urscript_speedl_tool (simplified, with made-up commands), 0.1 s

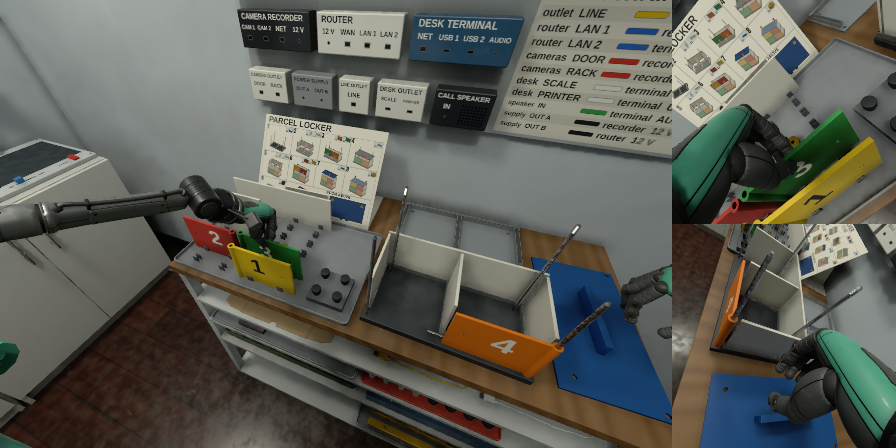R 500 421 226, 0 100 0, -70 0 71, 25, tips 15 27 124, 21 67 126, 4 67 125, -12 67 122, -27 70 109. L -176 487 482, 0 100 0, -52 0 -85, 1, tips 15 -38 124, 21 -55 126, 4 -53 125, -12 -50 122, -28 -50 109. Base. Head 15 40. Camera 613, -1 67 74, 100 1 0

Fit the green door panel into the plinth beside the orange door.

right: speedl(in_tool([0.000, 0.000, 0.000, 0.00, 0.00, 0.00]), a=5)
right: rq_move(191)
right: set_thumb([0.000, 0.000, 0.000])
right: set_index([0.000, 0.000, 0.000])
right: set_middle([0.000, 0.000, 0.000])
right: set_ring([0.000, 0.000, 0.000])
right: set_little([0.000, 0.000, 0.000])
left: speedl(in_tool([-0.003, 0.004, -0.077, 0.00, 0.00, 0.00]), a=5)
left: rq_move(255)
left: set_thumb([0.000, 0.000, 0.000])
left: set_index([0.000, 0.000, 0.000])
left: set_middle([0.000, 0.000, 0.000])
left: set_ring([0.000, 0.000, 0.000])
left: set_little([0.000, 0.000, 0.000])
set_base([0.000, 0.000, 0.00])
set_head([0.00, 0.00])
